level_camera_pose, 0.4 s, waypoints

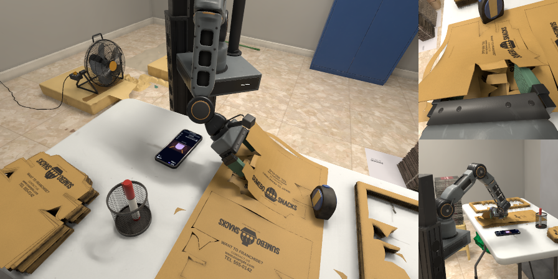R 139 451 440, 75 58 -32, -41 2 -91, 94. Camera 514, 4 66 75, 100 -7 0
R535613360575558468459502409094

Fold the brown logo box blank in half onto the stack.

R538610359570564470459502409094
